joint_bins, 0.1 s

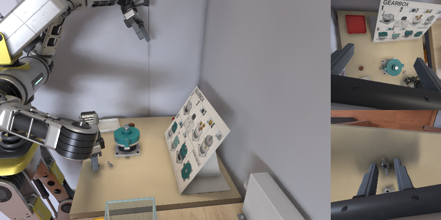R joints 82 31 -110 125 -110 75 -100, 293 -85 20, 0 0 -100, -31 95 -1, 30. L joints 154 -16 136 77 63 84 -52, 519 241 475, 45 -36 -81, -32 -92 24, 110. Torso joints 453. Base. Camera 455 -898 655, 13 89 -43, 99 -14 3

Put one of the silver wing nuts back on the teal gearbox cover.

128 128 128 128 128 128 128 69 128 128 128 128 128 128 128 255 128 128 128 128
